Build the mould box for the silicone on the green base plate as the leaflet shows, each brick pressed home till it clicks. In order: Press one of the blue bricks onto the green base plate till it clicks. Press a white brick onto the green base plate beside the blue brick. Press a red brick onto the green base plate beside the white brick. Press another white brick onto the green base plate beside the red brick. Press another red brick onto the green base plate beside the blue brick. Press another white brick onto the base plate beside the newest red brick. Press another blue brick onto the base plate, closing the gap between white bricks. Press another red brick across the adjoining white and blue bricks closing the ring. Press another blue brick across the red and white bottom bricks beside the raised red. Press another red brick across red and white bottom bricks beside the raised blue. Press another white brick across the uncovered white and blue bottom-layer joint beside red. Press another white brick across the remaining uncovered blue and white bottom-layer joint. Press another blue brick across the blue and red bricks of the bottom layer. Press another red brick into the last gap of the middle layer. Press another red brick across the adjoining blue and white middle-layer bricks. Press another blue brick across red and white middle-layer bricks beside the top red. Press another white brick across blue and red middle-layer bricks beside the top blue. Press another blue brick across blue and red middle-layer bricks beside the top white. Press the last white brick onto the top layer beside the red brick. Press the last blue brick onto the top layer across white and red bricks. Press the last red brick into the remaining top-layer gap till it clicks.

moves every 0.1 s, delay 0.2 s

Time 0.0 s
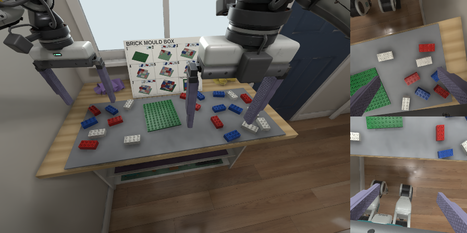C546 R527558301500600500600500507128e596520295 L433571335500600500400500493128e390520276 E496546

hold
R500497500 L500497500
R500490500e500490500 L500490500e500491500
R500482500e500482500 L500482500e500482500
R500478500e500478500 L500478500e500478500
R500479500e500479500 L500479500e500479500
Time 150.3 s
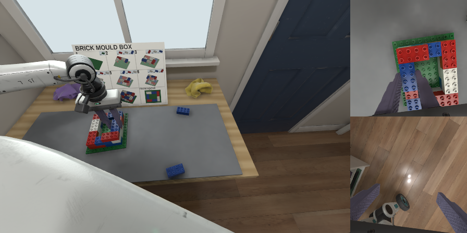C550 R635605229500600500538501408128e617533156 L439617331500600501401500483030e377538289 E522551

L499500499
hold
hold
hold
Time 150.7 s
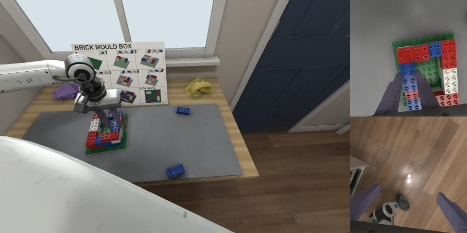C550 R636604228500600500538500408128e617533155 L439617331500600501401500483030e377537288 E522551

hold
L501498500
L501489500
L498480499500499500500
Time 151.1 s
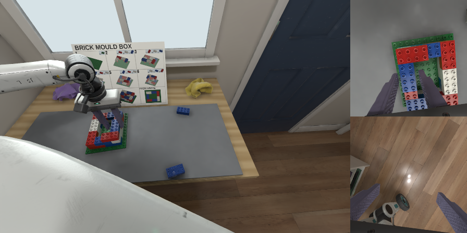C550 R636604228500600500538500408128e617533155 L439617330500600500401500483045e377537289 E522551

L483480495500493500500
L466485491500486500500
L453492487500480500500
L447497485499476500500
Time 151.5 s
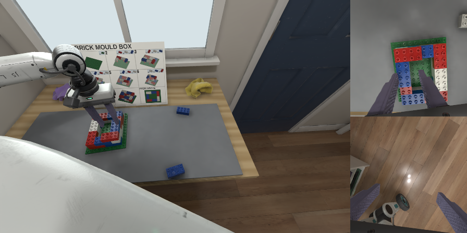C551 R636604228500600500538500408128e617533155 L434609329500600500403500476045e375536285 E522551

L445499484499472500500e485489449
L444500483500470500500
L446499483500469500500
L447499483499468501500
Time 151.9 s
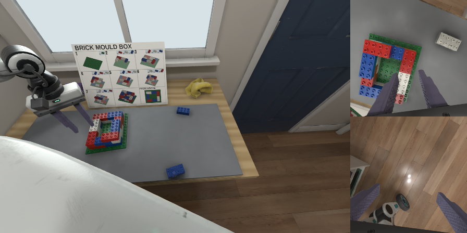C550 R636604228500600500538500408128e617533155 L411608323501600500419501441045e367530265 E522551

L447500484499468501500
L446501484500469501500e501497467
L445501484500470500500
L445501485500472500500
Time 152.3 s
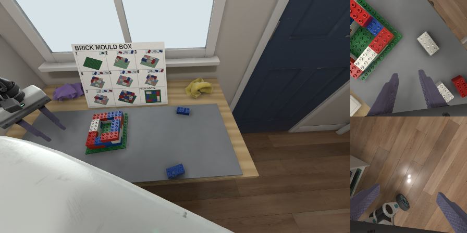C550 R636604228500600500538500408128e617533155 L387608315500600500456500410045e366525247 E522551

L449502486500476501500
L456504487500481501500
L466507490500486501500
L477507493500491501500e500504498
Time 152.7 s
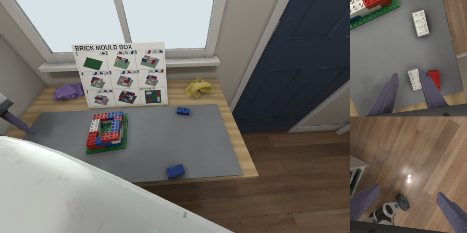C550 R636605228500600500538500408128e617533156 L364609309501600500494500400045e367524236 E522551

L488505496
L496501499500499500500
L500500500
hold
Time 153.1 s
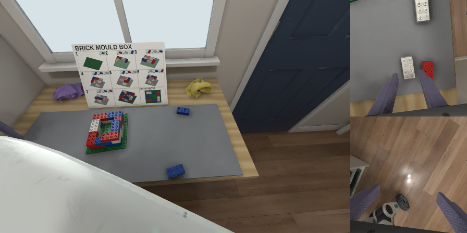C550 R636605228500600500538500408128e617533156 L355611307500600500506500400045e367525235 E522551

hold
hold
L502511500
L503523500
L502528501
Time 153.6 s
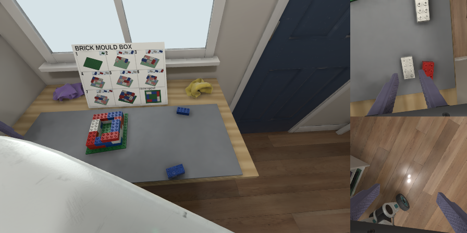C550 R636605228500600500538500408128e617533156 L355611307500600500506500400045e367525235 E522551

L501528501
L500524500
L500518500e499506505
L500512500
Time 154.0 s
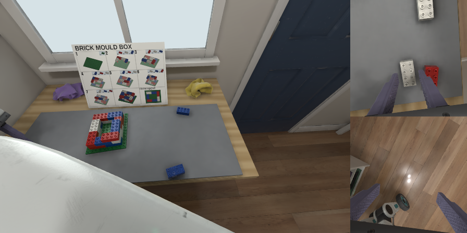C550 R636605228500600500538500408128e617533155 L356622307501600500506500400045e367526238 E522551

L500507500500500500460
L500503500500500500460
L500500500500500500460
hold
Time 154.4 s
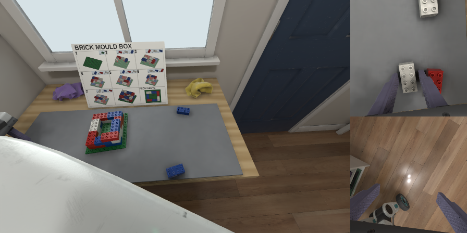C550 R636604228500600500538500408128e617533155 L356628307500600500506500400045e366528240 E522551

L500500500500500500460
L500500500500500500490
L500498500500500500490
L500489500500500501490
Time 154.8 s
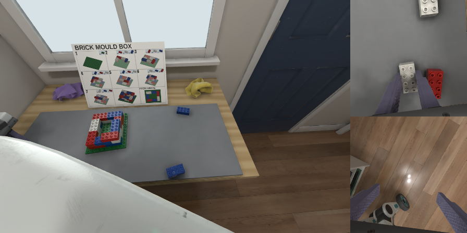C550 R636604228500600500538500408128e617533155 L356628307500600500506500400030e366528240 E522551

L501477500500501501500
L504465502500506500500e502495490
L510457506500511499500e502495491
L523460513500516499500e500497502
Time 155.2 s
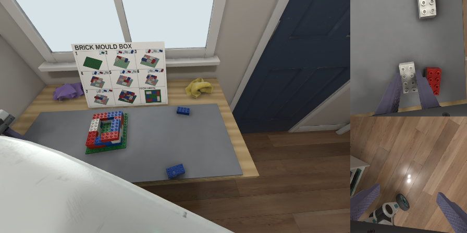C550 R636604228500600500538500408128e617533155 L356623307499600500505500400030e367526238 E522551

L537469519499520500500
L546482523499523500500
L549493524500526500500
L550499525500527499500
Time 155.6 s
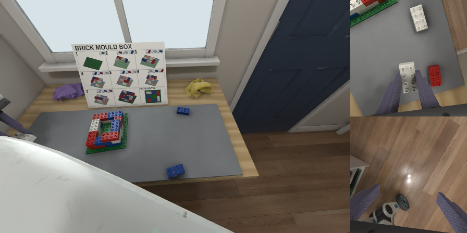C550 R636604228500600500538500408128e617533156 L366606312500600500483500402030e367525238 E522551

L552500525500528499500
L552501525500528500500e501513540
L551501526500528500500
L550500527500528499500
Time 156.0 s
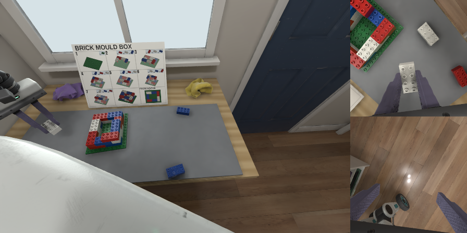C550 R636604228500600500538500408128e617533156 L388605323500600500445500417030e366526252 E522551

L550501526500527499500
L550502526501526499500
L550503525501524500500
L546504522500520500500
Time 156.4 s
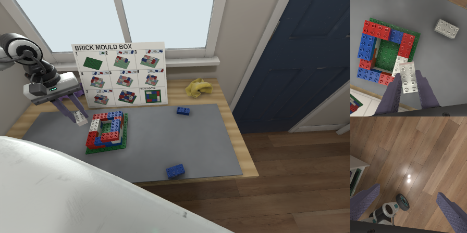C550 R636604228500600500538500408128e617533156 L411605334500600499415499447030e369532272 E522551

L541506520500516500500
L531508515501512499500
L521509510501508499500
L511506505
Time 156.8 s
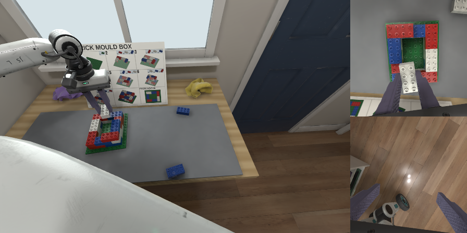C550 R636604228500600500538500408128e617533155 L431607343499600499403499476030e378537291 E522551

hold
hold
L499500500
hold
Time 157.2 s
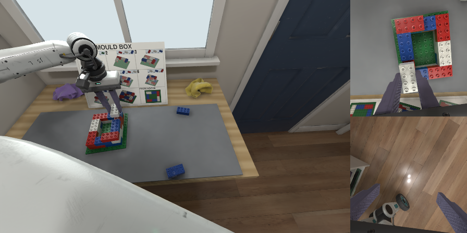C550 R636604228500600500538500408128e617533155 L437609346500600500401500483030e382538295 E522551

L499503501
L498506501
L498509500
L498510499
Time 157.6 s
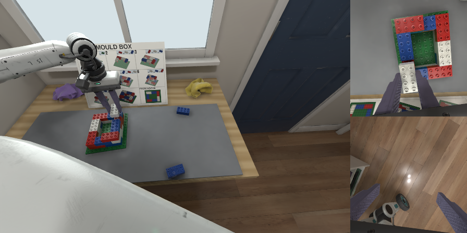C550 R636604228500600500538500408128e617533156 L436610346500600500402500483030e381538295 E522551

L498510498
L499509497
L500508498
L500505499
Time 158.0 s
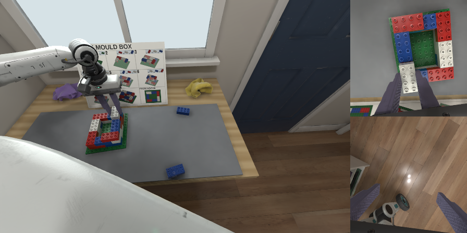C550 R636604228500600500538500408128e617533156 L436614346500600500402500483030e381539295 E522551

L503503500
L505503500
L502503500
L498504500
